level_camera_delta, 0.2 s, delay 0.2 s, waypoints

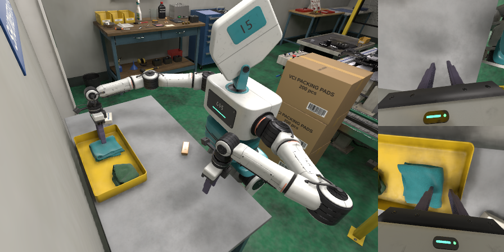R -430 786 847, 6 98 -17, -55 17 82, 50. L 121 703 504, -10 99 9, 64 0 77, 38. Base. Camera 1636, 4 62 78, 100 -6 0

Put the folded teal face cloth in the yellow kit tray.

R500468498500500500500 L500500500 B500500500
